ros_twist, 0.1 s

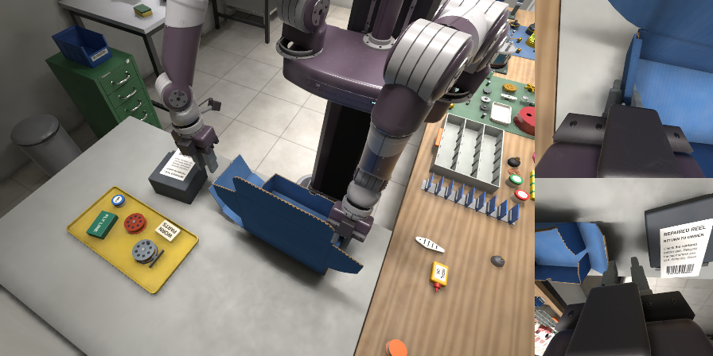R 424 -278 128, -1 17 -99, 7 -98 -17, 26. L 444 104 23, 47 -4 -88, -7 -100 0, 13. Base. Camera 773 83 710, -53 -28 -80, -46 89 0

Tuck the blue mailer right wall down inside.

right_twist: {linear: {x: 0.002, y: 0.015, z: -0.129}, angular: {x: 0.06, y: 0.05, z: -0.34}}
right_gripper: {position: 0.022}
left_twist: {linear: {x: 0.000, y: 0.000, z: 0.000}, angular: {x: 0.00, y: 0.00, z: 0.00}}
left_gripper: {position: 0.009}
cmd_vel: {linear: {x: 0.000, y: 0.000}, angular: {z: 0.00}}
